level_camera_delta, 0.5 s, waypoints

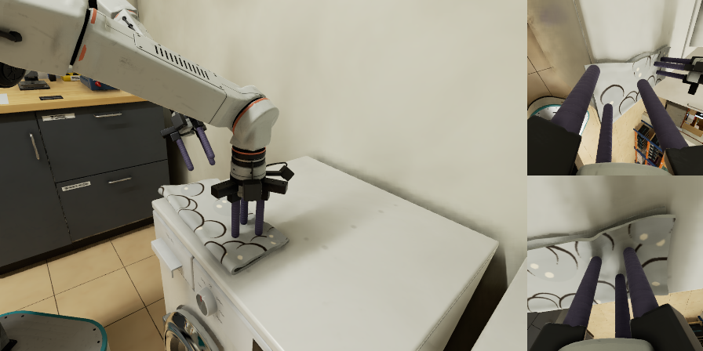R -15 377 509, 0 100 0, 96 0 -30, 40. L -144 331 742, 46 73 -51, 53 -68 -50, 66. Camera 406, 3 44 90, 100 -6 0

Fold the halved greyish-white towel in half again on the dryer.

R499503500500500500501 L499518524490510485503
